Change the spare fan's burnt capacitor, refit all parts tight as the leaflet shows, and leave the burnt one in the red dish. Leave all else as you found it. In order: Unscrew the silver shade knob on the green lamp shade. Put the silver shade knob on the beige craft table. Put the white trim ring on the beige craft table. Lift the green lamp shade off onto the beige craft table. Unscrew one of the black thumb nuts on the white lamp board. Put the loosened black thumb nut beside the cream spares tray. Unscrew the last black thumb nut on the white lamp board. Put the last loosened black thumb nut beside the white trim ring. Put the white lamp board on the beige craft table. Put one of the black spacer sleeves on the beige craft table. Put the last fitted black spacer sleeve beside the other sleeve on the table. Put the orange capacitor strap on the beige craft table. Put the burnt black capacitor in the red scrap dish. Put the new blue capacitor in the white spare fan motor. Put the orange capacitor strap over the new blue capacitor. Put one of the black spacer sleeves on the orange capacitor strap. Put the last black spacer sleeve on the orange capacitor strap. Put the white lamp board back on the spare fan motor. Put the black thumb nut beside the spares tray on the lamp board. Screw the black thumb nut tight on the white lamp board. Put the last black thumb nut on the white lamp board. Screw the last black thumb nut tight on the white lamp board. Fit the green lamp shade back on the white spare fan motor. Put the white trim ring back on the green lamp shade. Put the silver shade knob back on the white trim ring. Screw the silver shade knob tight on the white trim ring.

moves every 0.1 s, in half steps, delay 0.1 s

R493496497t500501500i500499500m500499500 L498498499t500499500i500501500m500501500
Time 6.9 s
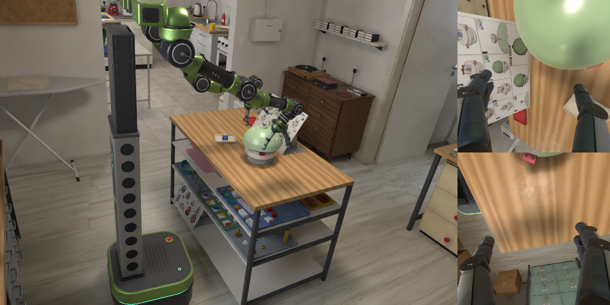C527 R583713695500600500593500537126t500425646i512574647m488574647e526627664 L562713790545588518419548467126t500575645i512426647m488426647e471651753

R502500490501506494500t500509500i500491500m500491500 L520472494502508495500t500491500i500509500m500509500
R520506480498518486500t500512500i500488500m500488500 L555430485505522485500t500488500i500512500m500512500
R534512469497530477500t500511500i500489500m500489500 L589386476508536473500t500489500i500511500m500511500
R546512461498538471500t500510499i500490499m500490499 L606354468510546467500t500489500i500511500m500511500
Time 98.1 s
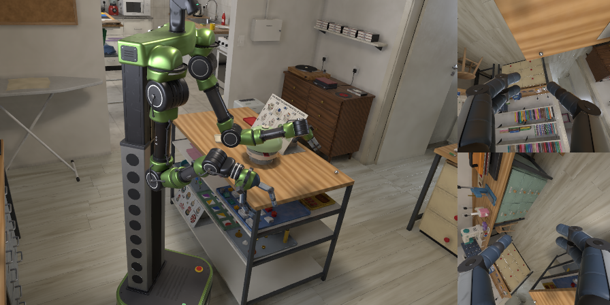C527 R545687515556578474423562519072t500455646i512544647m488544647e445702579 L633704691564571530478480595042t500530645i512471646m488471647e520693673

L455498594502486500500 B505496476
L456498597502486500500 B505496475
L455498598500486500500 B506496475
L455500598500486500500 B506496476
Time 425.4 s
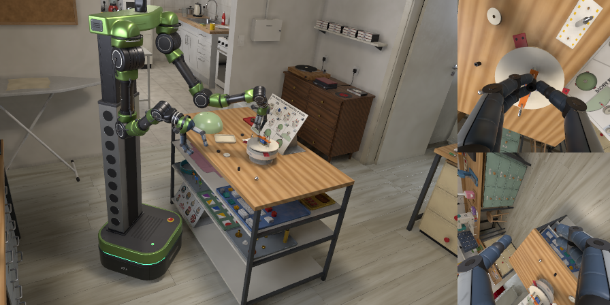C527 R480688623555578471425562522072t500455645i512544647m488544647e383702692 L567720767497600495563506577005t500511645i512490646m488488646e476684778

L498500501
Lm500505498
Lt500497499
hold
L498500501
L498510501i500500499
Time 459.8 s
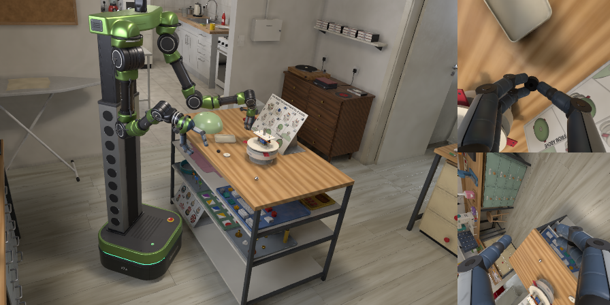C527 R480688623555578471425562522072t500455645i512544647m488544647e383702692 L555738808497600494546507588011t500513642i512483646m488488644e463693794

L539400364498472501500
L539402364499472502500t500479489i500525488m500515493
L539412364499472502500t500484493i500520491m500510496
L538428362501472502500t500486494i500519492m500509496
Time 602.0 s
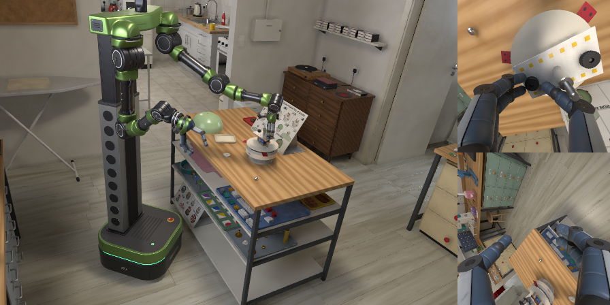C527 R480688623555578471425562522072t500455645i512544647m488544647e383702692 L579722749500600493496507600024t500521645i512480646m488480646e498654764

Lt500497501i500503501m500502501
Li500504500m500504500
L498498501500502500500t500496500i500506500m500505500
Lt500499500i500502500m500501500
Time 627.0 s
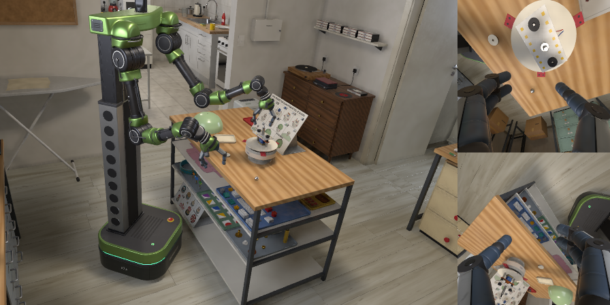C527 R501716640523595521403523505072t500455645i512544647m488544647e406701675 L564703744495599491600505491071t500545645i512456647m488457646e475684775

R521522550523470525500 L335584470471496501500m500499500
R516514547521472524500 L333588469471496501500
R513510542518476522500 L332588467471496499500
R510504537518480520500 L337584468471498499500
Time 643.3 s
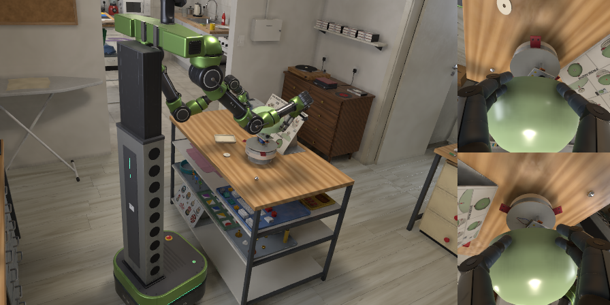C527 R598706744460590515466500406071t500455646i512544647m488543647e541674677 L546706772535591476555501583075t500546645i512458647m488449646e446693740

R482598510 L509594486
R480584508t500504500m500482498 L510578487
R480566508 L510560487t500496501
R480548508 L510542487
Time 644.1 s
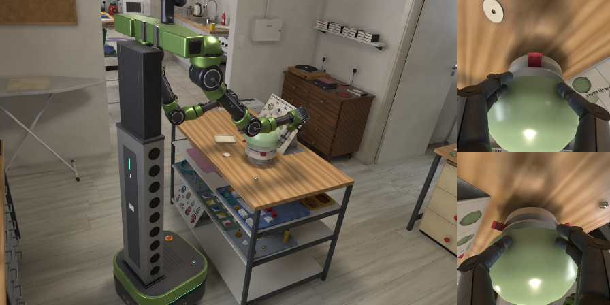C527 R598726744460590514466500406070t500456646i512544647m488543647e539676675 L546726772535591476555501583075t500546645i512459647m488449646e439696737

R482510510m500483498 L511504486
R482506510m500484498
Rt500502500
hold
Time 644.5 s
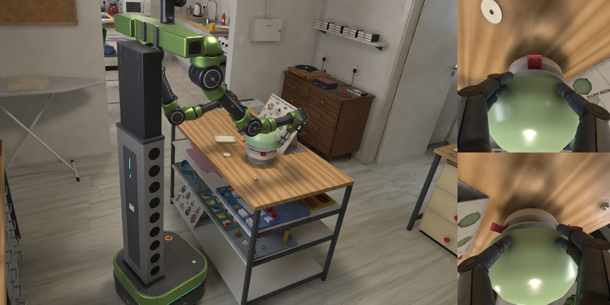C527 R598727744460590514466499406070t500456645i512544647m488543647e539676675 L546728772535591477555500583074t500546645i512460647m488449646e439697737

L511494489t500494500
Rt500501501m500484498
L511494489m500508500
hold
R483502511m500485499 L513494490m500507500
R484502513t500501500m500486499 L514494492t500495500
R486504514 L514496492
L514498492i500499500
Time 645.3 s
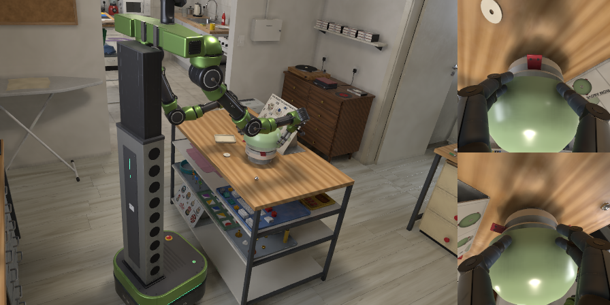C527 R598727744460590514466500406071t500455646i512544647m488543646e539676675 L546728772535591476555501584074t500546645i512460647m488449646e439696737

R484506513m500487499 L513500490
R483506511 L513500490
R482508510 L511502489
R482508510 L511502489m500507501
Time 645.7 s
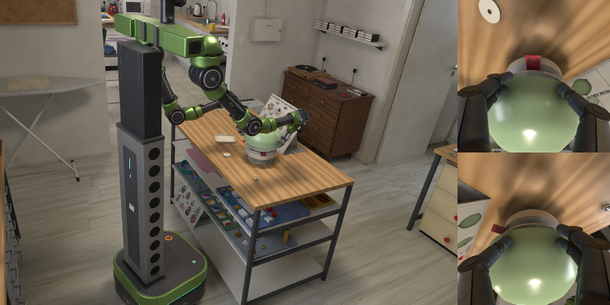C527 R598728744460590514466500406071t500455645i512544647m488543646e540676676 L546729773535591476555500583075t500546645i512459647m488449646e439696737

R482510510t500500501m500488500 L511502489
R482510510 L511502489t500494500
R482512510 L511504489i500501500
R483514508m500488500 L511508489
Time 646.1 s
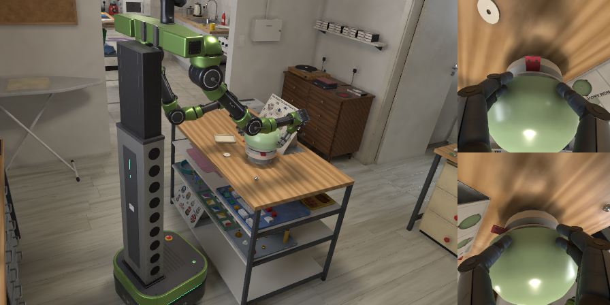C527 R598729744460590515466500406071t500455646i512544647m488543646e540675676 L546730773535591476555500583075t500546645i512459647m488449646e439696737

R483514508m500489500
Rt500500499 L513508487
R483514508 Lt500496500i500499500
Lm500507501
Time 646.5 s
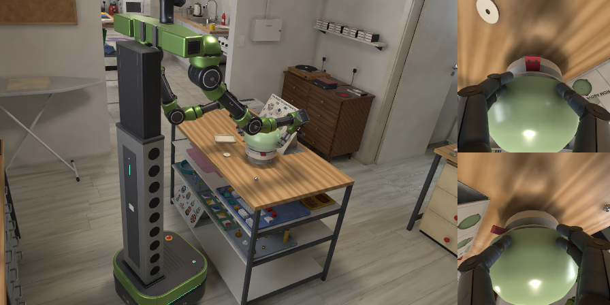C527 R598729744459590514466500406072t500454646i512544647m488544646e541675676 L546730773536590476555500583074t500546645i512460647m488448646e439696737

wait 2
R483510508t500501501 L511504489
R484510510 L513504490
R484510513 L511504492t500495501
R482510513t500502501
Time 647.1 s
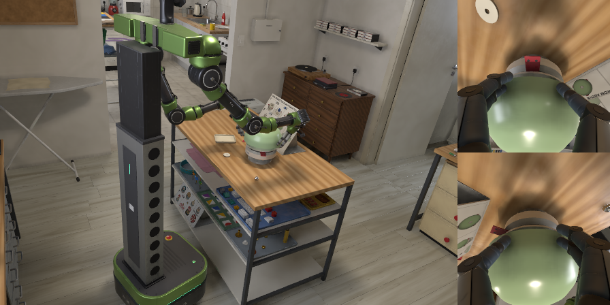C527 R599730744459590514466500406073t500454645i512544647m488545646e541675676 L547730773536590476556500583075t500546645i512459647m488448646e439696737

R480510511 L507504490
R477510508m500486500 L506504489
R477510506 L506504486t500495500i500501500m500509500
R477510503m500485500 L507506484t500494500
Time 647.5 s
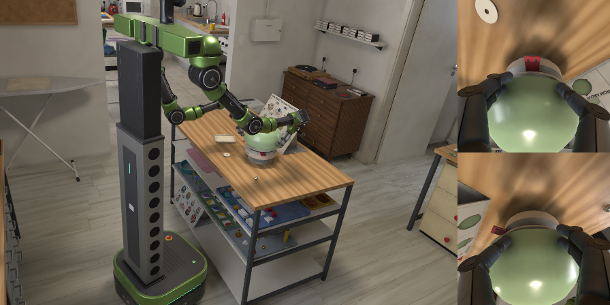C527 R599730745459590514466500406073t500454646i512544647m488546647e541675676 L547730773536590476556500583075t500546645i512459647m488448646e439696737

R480510503t500502500 L509506483
Rm500485500 L511504483t500494500
R484510507 L514504486t500495500m500508501
R486508508 Lt500496500i500499500
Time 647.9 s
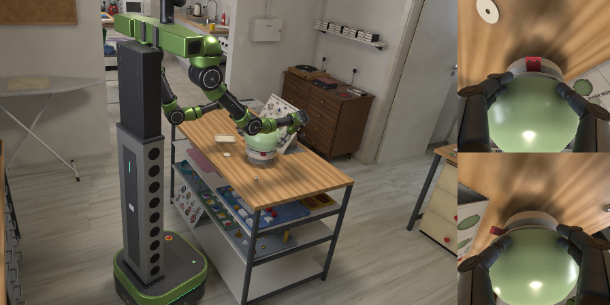C527 R598730744459590514466499406074t500454646i512544647m488545646e540675676 L546730772536590476556500583075t500546645i512460647m488448646e439697737

R487510510m500484500 L514502492m500507501
R486510511t500503500 Lt500497501
R483510511 L511502492i500499500
R482510510 L510502490
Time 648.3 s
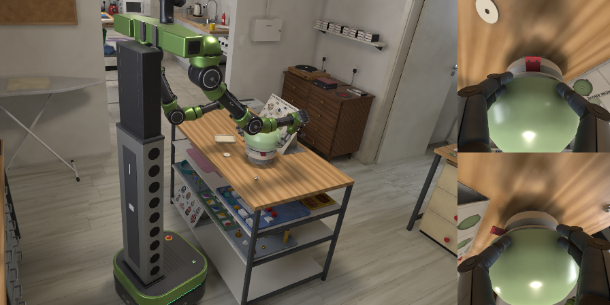C527 R599730744459590514466500406073t500454646i512544647m488546647e541675676 L547730773536590476556500583075t500546645i512459647m488448646e439696737

R480510508m500482499 Lt500496500
Rt500502500 Lt500495500i500501500m500508501
Lt500494500m500509501
Rm500481499
Rt500503500
Lt500496501m500509501
Rm500481499 Li500499500m500508501
R483512508 L509508489
R483518508m500480499 L510512490t500496500
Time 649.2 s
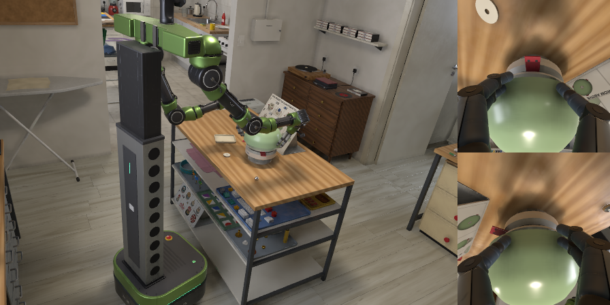C527 R598730744459590514466499406074t500454645i512544647m488546647e540675676 L547730773536590476556500583075t500546645i512459647m488448646e439696737

R482522510 L509518489t500495500i500501500m500509501
R483526508t500504500 L509520489t500494500
R483526508 L511520489m500510501
R483524508m500479499 L511520489
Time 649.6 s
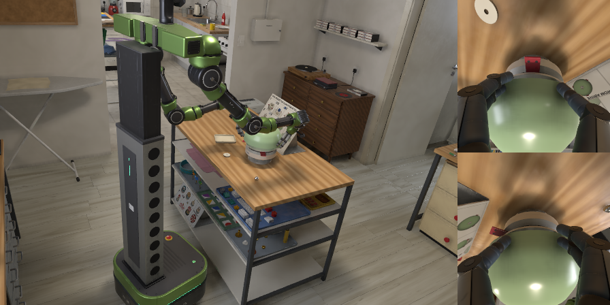C527 R598731744459590514466500406073t500454645i512544647m488546647e541675676 L546731773536590476556499583076t500546645i512459647m488447646e439696737

hold
L510514487t500493500i500501500m500511501
R486516506t500503501m500479498 L506512492
R492514503m500478498 L500508494
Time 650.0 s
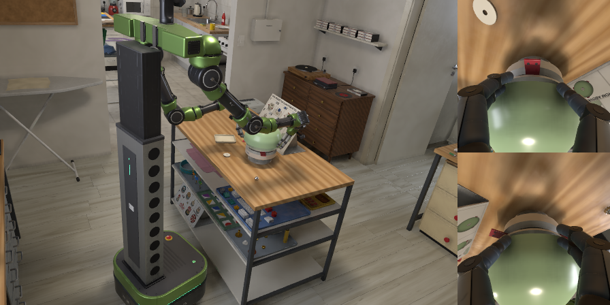C527 R599732744459590514466500406073t500455645i512544647m488546647e541674676 L547733773536590476556500583076t500546645i512460647m488446646e438697737

R500512500 L492506500
R508506497t500504501 L483502506
R516492496 L474480511t500495501
R518476493m500490499 L467454513t500496501i500501500m500506500
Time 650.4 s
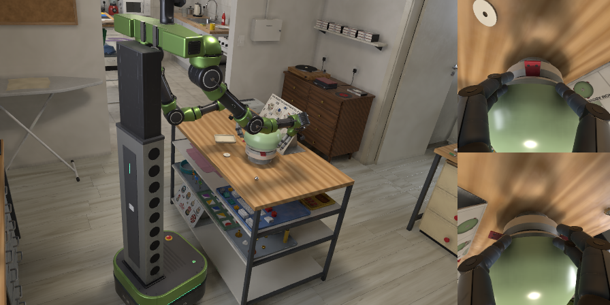C527 R599733744458590514466499406067t500456646i512544647m488535646e542673676 L546733773537590476556499583070t500543645i512460647m488452647e437697737

R518464490t500500499m500500501 L467424510503502503500t500502501i500498500
R518462485500502497500t500498499m500514502 L467414498506500509500t500505500i500495500m500499500
R520476475501508490500t500497499m500517501 L451438470513500521500
R523492460504516479500m500514500 L427482443522500534500
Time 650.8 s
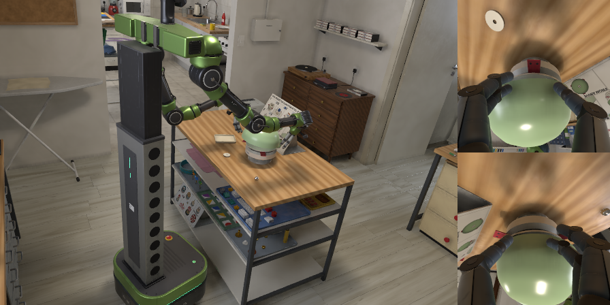C527 R603730743459590515466500406063t500457646i512544647m488530646e544672676 L541724775535591476557500583067t500542646i512459647m488457647e436697737

R520502444506522469500m500508500 L414542428528500543500
R516500428507528462500 L411588425530500544500
R506486412510532456500 L418622429527500541500
R493470400510536453500 L427638440522500534500
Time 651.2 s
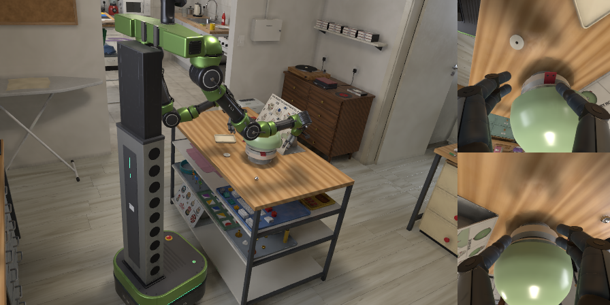C527 R607729735473594521457507410072t500455645i512544647m488544647e536681669 L530727766517598489556500583072t500545645i512456647m488456647e432699731

R478448390513538451500 L448628459515500524500
R462428382514538449500 L469608477
R444404378514538449500 L486586491504500507500
R428386377514538449500 L493572499
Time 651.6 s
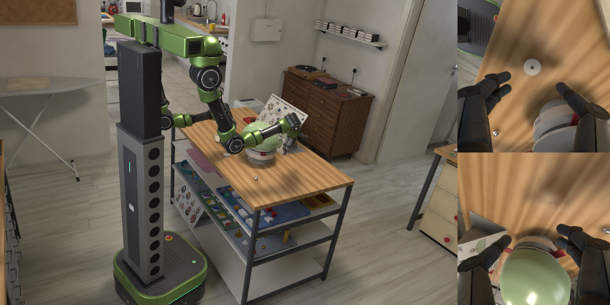C527 R606723719503596529444526421072t500455645i512544647m488544647e517695657 L520747758502600499556500583072t500545645i512456647m488456647e425701727

R416370378516536451500 L496554501
R407362384516534453500 L497540500
R404362392514530458500 L497526500
R408372408511526463500 L500516500
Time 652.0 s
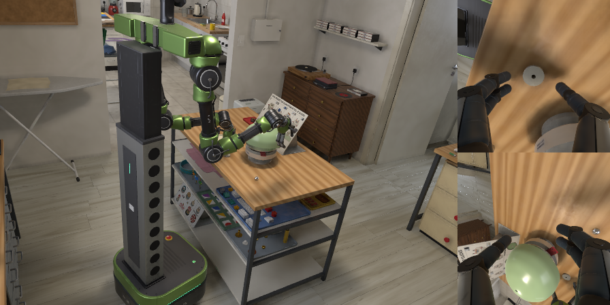C527 R595704700535588533440548436072t500455645i512544647m488544647e492702645 L519757758500600500556500583072t500545645i512456647m488456647e424701727

R432408437509518475500
R461448466 L500504500
hold
hold
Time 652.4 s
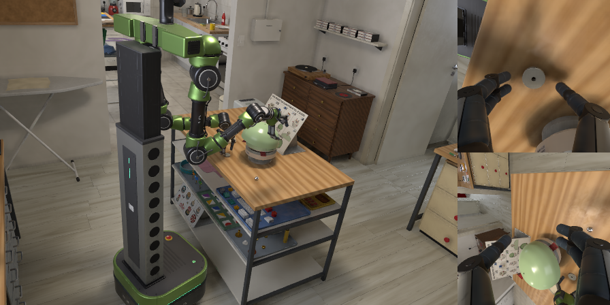C527 R584688689552579533442561446072t500455645i512544647m488544647e476702640 L519759758500600500556500583072t500545645i512456647m488456647e425701727

hold
R496498499
hold
hold
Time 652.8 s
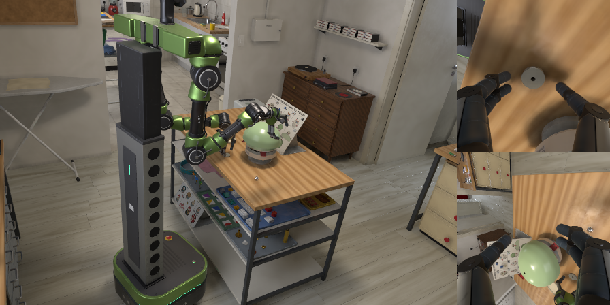C527 R584687688553578533442562447072t500455645i512544647m488544647e475702640 L520759758500600500556500583072t500545645i512456647m488456647e425701727

hold
hold
Lt500503501i500498501m500498501
Lt500510502i500490502m500490502
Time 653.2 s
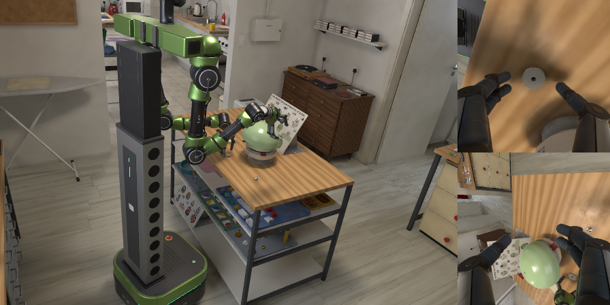C527 R583687688553578533442562447072t500455645i512544647m488544647e475702640 L520759758500600500556500583072t500545645i512456647m488456647e425701727

Lt500520502i500480502m500480502
Lt500525500i500476500m500476500
Li500480498m500480498
Lt500511498
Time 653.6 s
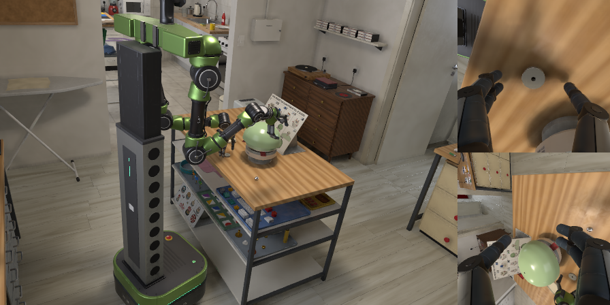C527 R583687688553578533442562447072t500455645i512544647m488544647e475702640 L520759758500600500556500583110t500564648i512437649m488437649e425701727

hold
hold
hold
hold
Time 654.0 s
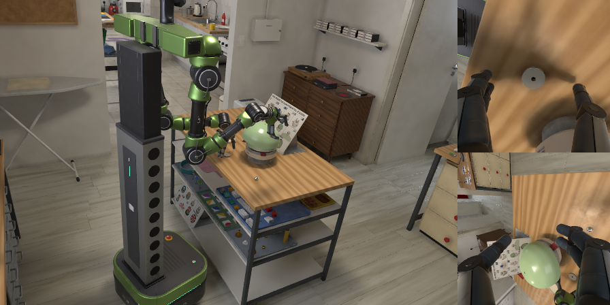C527 R583687688553578533442562447072t500455645i512544647m488544647e475702640 L520759758500600500556500583126t500575646i512426647m488426647e425701727

hold
hold
hold
hold
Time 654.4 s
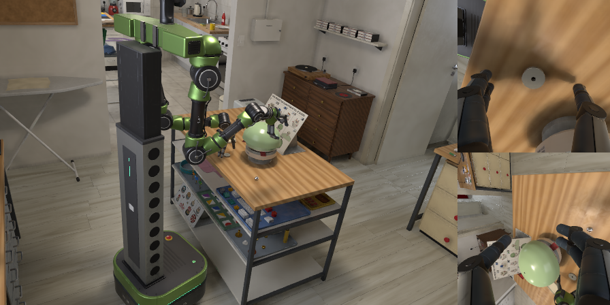C527 R583687688553578533442562447072t500455645i512544647m488544647e475702640 L520759758500600500556500583126t500575646i512426647m488426647e425701727

hold
hold
hold
hold
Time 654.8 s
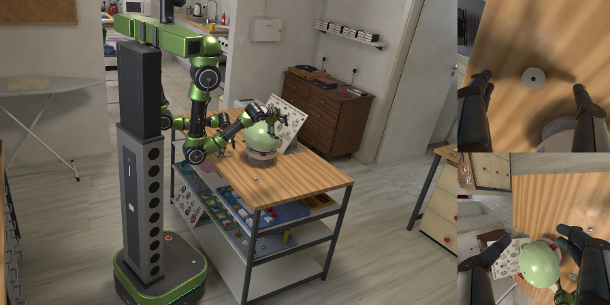C527 R583687688553578533442562447072t500455645i512544647m488544647e475702640 L520759758500600500556500583126t500575646i512426647m488426647e425701727

L499500499t500496500i500504500m500504500
L499504499t500488500i500512500m500512500
L499506499
L497506500t500490499i500510499m500510499
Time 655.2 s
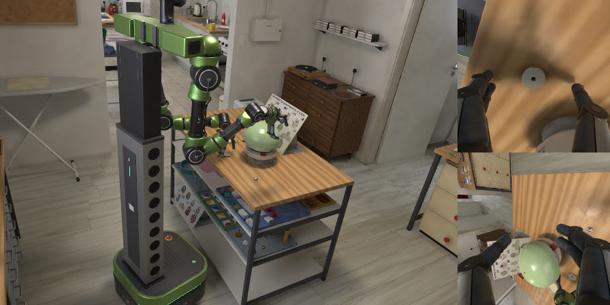C527 R583687688553578533442562447072t500455645i512544647m488544647e475702640 L520759758500600500556500583121t500570646i512431647m488432648e425701727

L497506500501500501500t500490499i500510499m500510499
L497506500t500489499i500511499m500510499
L497508500t500488500i500512500m500511500
L497508500t500488498i500512497m500512497
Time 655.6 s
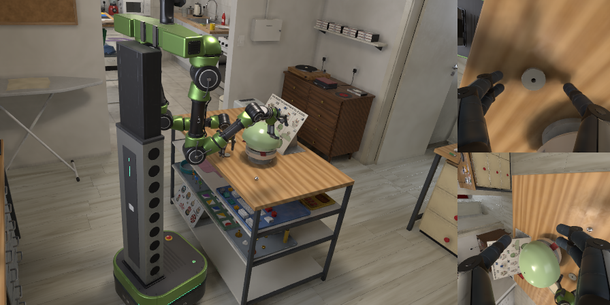C527 R583687688553578533442562447072t500455645i512544647m488544647e475702640 L520761758500600500556500583093t500556645i512446646m488446646e425701727

L497506500t500487493i500513492m500513493
L497506500t500487488i500513487m500513488
L497506500t500490493i500506497m500506497
L497508500t500487497i500509499m500509498
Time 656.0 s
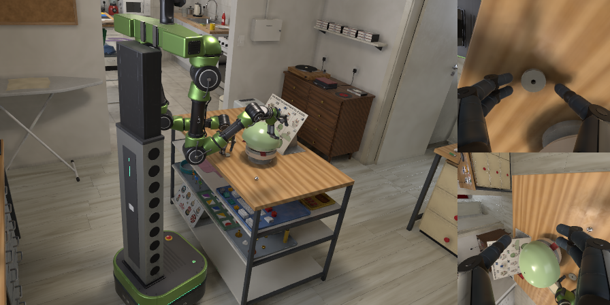C527 R583687688553578533442562447072t500455645i512544647m488544647e475702640 L520762758499600500556500583060t500540639i512462639m488462640e425701727

L499508499t500497494i500503494m500504493
L499508499t500492497i500507496m500507497
L499510499t500504497i500497497m500497497
L497514500t500499498i500501499m500501499
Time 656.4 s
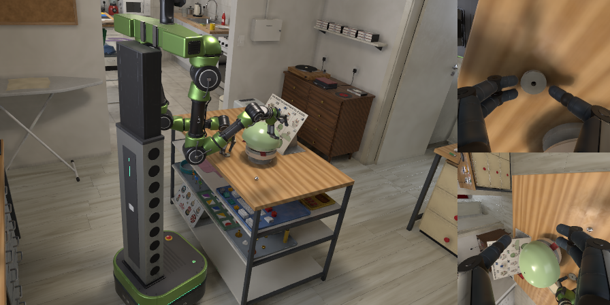C527 R583687688553578533442562447072t500455645i512544647m488544647e475702640 L520763758499600500556500583044t500530632i512470633m488470634e425701727

L497520500t500491495i500507497m500507496
L497522500t500501500i500500499m500499500
L499520499t500505499i500497498m500497498
L499516499
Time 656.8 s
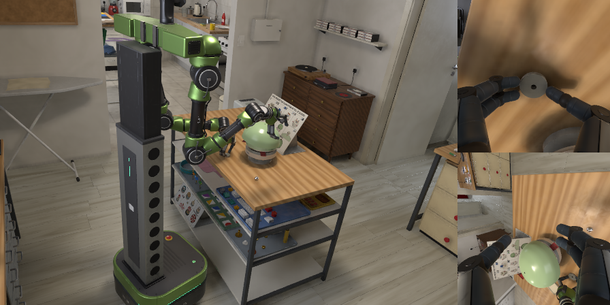C527 R583687688553578533442562447072t500455645i512544647m488544647e475702640 L519766758499600500556500583036t500526630i512473632m488473632e425701727

L499510499
L497506500
hold
hold
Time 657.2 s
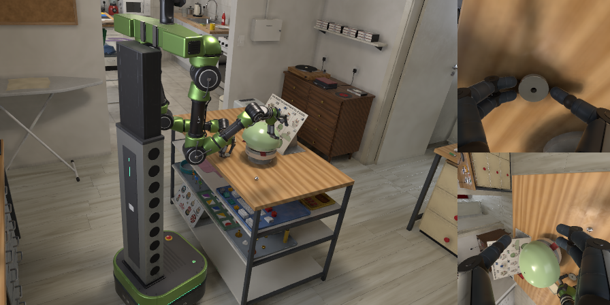C527 R583687688553578533442562447072t500455645i512544647m488544647e475702640 L520768758500600500556500583047t500533629i512468631m488468631e426701727

Lt500496501i500504500m500504500
L499502499500500500500i500505500m500505500
L499500499t500495501i500505500m500505500
L496494499t500495500i500505500m500505500
L496480499t500495500i500505500m500505500
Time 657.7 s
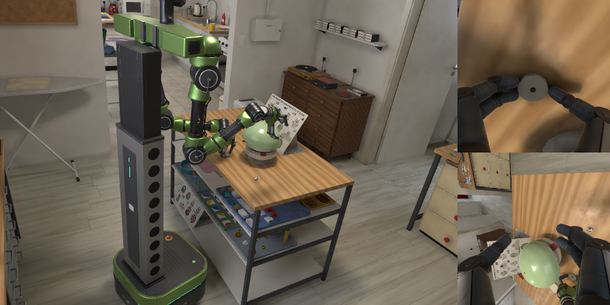C527 R583687688553578533442562447072t500455645i512544647m488544647e475702640 L520768758500600501556500583040t500530630i512472631m488472631e426701727

L496454499t500500499i500500499m500502500
L499426499t500498499i500501499m500501499
L499408499t500496498i500503499m500502499
L500396500t500495498i500503499
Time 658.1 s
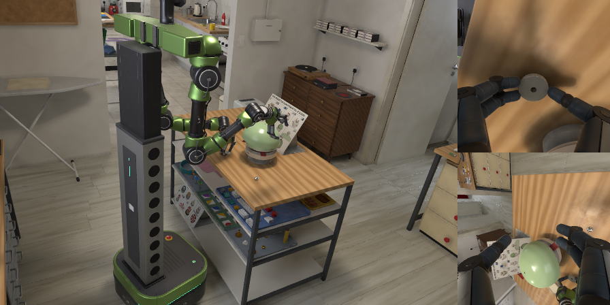C527 R583687688553578533442562447072t500455645i512544647m488544647e475702640 L519763758500600500556500583038t500529630i512473631m488474631e425701727

L506388500
L518378499m500503499
L544368496
L571358495
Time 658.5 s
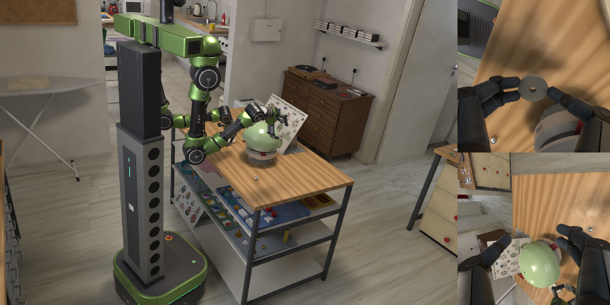C527 R583687688553578533442562447072t500455645i512544647m488544647e475702640 L521746758500600500556500583037t500527629i512473631m488474631e426701727

L593352492
L606350491
L617358491
L630370489
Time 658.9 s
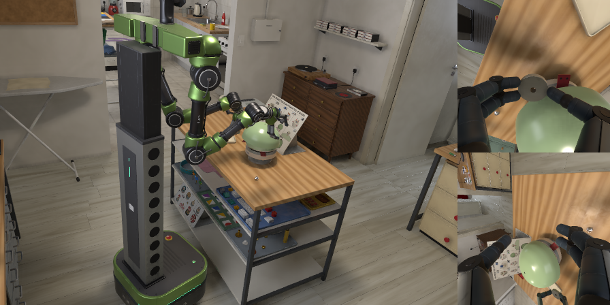C527 R583687688553578533442562447072t500455645i512544647m488544647e475702640 L533724757500600500556500583037t500527629i512473631m488474631e443696729

L644390489
L656414489
L664450489
L657482491
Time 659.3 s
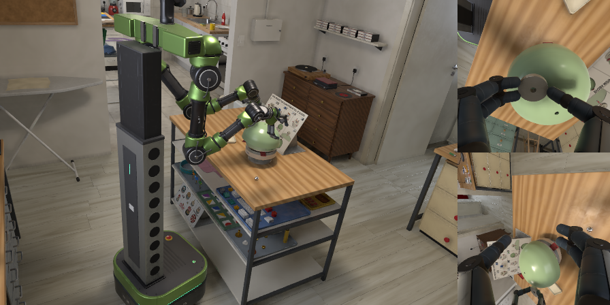C527 R583687688553578533442562447072t500455645i512544647m488544647e475702640 L556706756499600500556500583036t500527629i512473630m488474631e466682731

L613506495
L562518497
L521522499
L503520500
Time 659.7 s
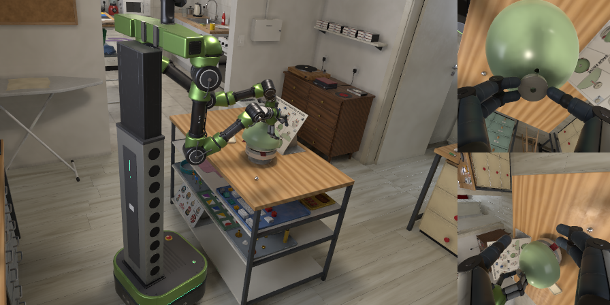C527 R584687688553578533442562447072t500455645i512544647m488544647e475702640 L577704754498600500556501583036t500527629i512473630m488474631e482665731

L497516500
L497512500
hold
L497504500
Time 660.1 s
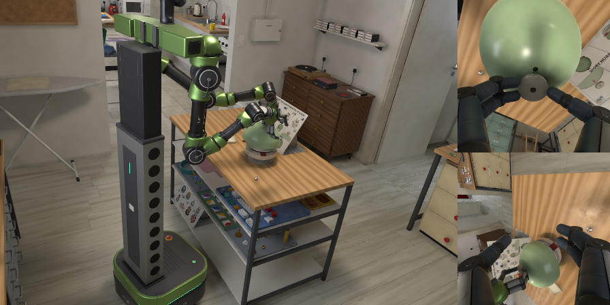C527 R583687688553578533442562447072t500455645i512544647m488544647e475702640 L577707754499600500556500583036t500527629i512473630m488474631e482666731

L497502500
hold
hold
hold
L486500506500500497500
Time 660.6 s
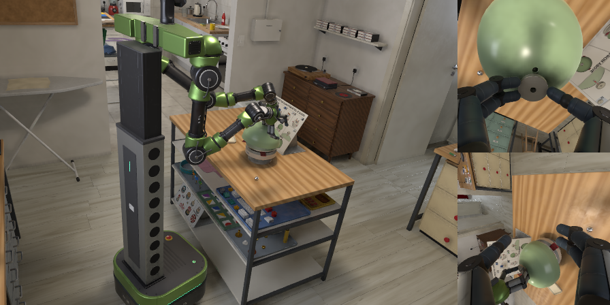C527 R583687688553578533442562447072t500455645i512544647m488544647e475702640 L577708754500600500556500583036t500527629i512473630m488474631e482666731

L476500513499500496500
L469500517
L470500515499500496500
L476500513
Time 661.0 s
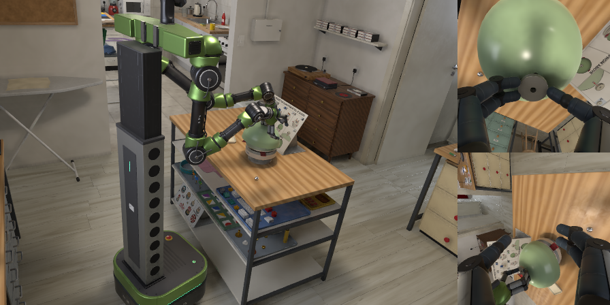C527 R583687688553578533442562447072t500455645i512544647m488544647e475702640 L575708756501600500556499583036t500527629i512473630m488474631e480669731

L483502508
hold
hold
L496500501
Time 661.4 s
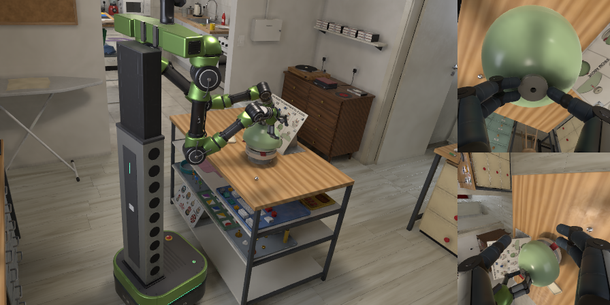C527 R583687688553578533442562447072t500455645i512544647m488544647e475702640 L572709757502600500556499583036t500527629i512473630m488474631e477672732

hold
hold
hold
hold
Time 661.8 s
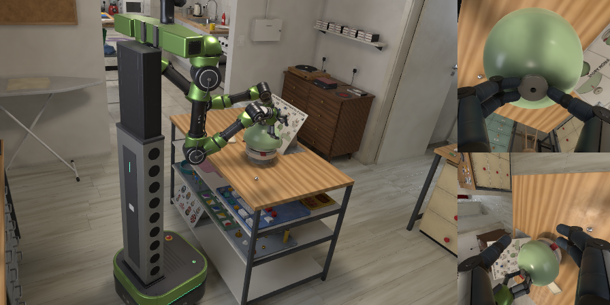C527 R583687688553578533442562447072t500455645i512544647m488544647e475702640 L572709757502600500556499583036t500527629i512473630m488474631e477672732

hold
L496498499499500496500
L496498499497500492500
L494498500497500492500
